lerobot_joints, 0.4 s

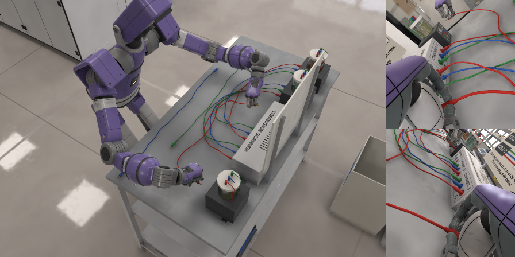R joints 64 34 -8 77 79 -90 -71, 568 -255 75, 19 14 -97, 23 96 19, 0, tips 18 37 105, 19 57 107, 6 45 63, -10 43 56. L joints 63 38 -15 83 83 -84 -64, 561 223 81, 19 -15 -97, -23 95 -19, 0, tips 18 -37 105, 19 -56 107, 7 -45 63, -10 -43 55. Torso joints 433. Base. Camera 1015 -852 1331, -38 51 -78, 82 57 -3
{"right_j1.pos": 63.6, "right_j2.pos": 34.2, "right_j3.pos": -7.8, "right_j4.pos": 76.8, "right_j5.pos": 78.6, "right_j6.pos": -90.0, "right_j7.pos": -70.8, "right_grip.pos": 0, "right_thumb_x.pos": 18.0, "right_thumb_y.pos": 36.9, "right_thumb_z.pos": 105.0, "right_index_x.pos": 19.0, "right_index_y.pos": 56.6, "right_index_z.pos": 107.4, "right_middle_x.pos": 6.4, "right_middle_y.pos": 45.2, "right_middle_z.pos": 62.5, "right_ring_x.pos": -9.8, "right_ring_y.pos": 42.6, "right_ring_z.pos": 56.2, "left_j1.pos": 63.1, "left_j2.pos": 37.5, "left_j3.pos": -15.3, "left_j4.pos": 83.0, "left_j5.pos": 83.3, "left_j6.pos": -83.9, "left_j7.pos": -64.4, "left_grip.pos": 0, "left_thumb_x.pos": 17.8, "left_thumb_y.pos": -36.8, "left_thumb_z.pos": 105.1, "left_index_x.pos": 18.6, "left_index_y.pos": -56.5, "left_index_z.pos": 107.5, "left_middle_x.pos": 6.7, "left_middle_y.pos": -44.9, "left_middle_z.pos": 62.9, "left_ring_x.pos": -10.0, "left_ring_y.pos": -43.4, "left_ring_z.pos": 55.3, "t1.pos": 432.5, "forward.pos": 0.0, "left.pos": 0.0, "turn_left.pos": 0.0}

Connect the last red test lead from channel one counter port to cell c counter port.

{"right_j1.pos": 71.6, "right_j2.pos": 29.4, "right_j3.pos": -12.9, "right_j4.pos": 59.0, "right_j5.pos": 80.2, "right_j6.pos": -93.2, "right_j7.pos": -89.8, "right_grip.pos": 0, "right_thumb_x.pos": 20.8, "right_thumb_y.pos": 55.1, "right_thumb_z.pos": 94.8, "right_index_x.pos": 24.0, "right_index_y.pos": 36.6, "right_index_z.pos": 91.3, "right_middle_x.pos": 6.4, "right_middle_y.pos": 45.3, "right_middle_z.pos": 62.5, "right_ring_x.pos": -9.8, "right_ring_y.pos": 42.6, "right_ring_z.pos": 56.1, "left_j1.pos": 70.7, "left_j2.pos": 29.2, "left_j3.pos": -21.3, "left_j4.pos": 66.1, "left_j5.pos": 83.7, "left_j6.pos": -86.2, "left_j7.pos": -82.7, "left_grip.pos": 1, "left_thumb_x.pos": 19.9, "left_thumb_y.pos": -54.9, "left_thumb_z.pos": 95.1, "left_index_x.pos": 23.5, "left_index_y.pos": -36.6, "left_index_z.pos": 91.5, "left_middle_x.pos": 6.7, "left_middle_y.pos": -44.2, "left_middle_z.pos": 63.7, "left_ring_x.pos": -10.0, "left_ring_y.pos": -42.5, "left_ring_z.pos": 55.9, "t1.pos": 432.6, "forward.pos": -0.1, "left.pos": 0.0, "turn_left.pos": 0.0}
